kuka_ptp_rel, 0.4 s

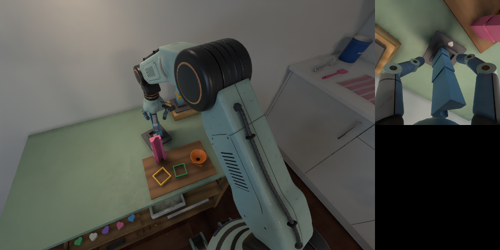R joints -13 34 80 -1 58 -91, 554 127 119, 0 1 -100, -25 97 1, 77, tips 0 -38 147, 44 26 147, -44 26 146. Torso joints 280. Base. Camera 44 181 667, 60 -25 -76, -38 -92 0

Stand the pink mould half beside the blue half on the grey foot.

PTP_REL {A1 -0.02, A2 -0.74, A3 -0.46, A4 0.02, A5 1.19, A6 -0.01}
GRIP(70.2)
SET_thumb({thumb_x 0.0, thumb_y -1.2, thumb_z 0.2})
SET_index({index_x -4.2, index_y -2.3, index_z 0.1})
SET_middle({middle_x 4.9, middle_y -2.3, middle_z 0.0})
